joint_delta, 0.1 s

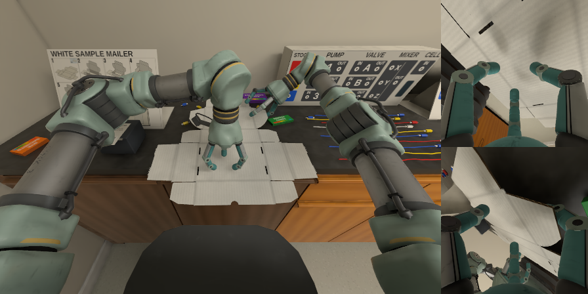R joints 90 21 -62 32 -108 116 -60, 670 -142 62, 0 71 -71, -79 -43 -43, 88, tips 0 -52 146, 45 27 146, -45 26 146. L joints 99 12 -79 104 -120 124 52, 404 -13 41, -4 0 -100, 100 0 -4, 55, tips 0 36 147, 30 -17 147, -30 -17 147. Torso joints 293. Base. Head 0 43. Camera 110 -1 378, 73 0 -69, 0 -100 0

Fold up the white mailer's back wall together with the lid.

R500500500500500500500501t500500500i499499500m500500500 L489490470453473468473527t500513500i511493500m487493500 B500500500
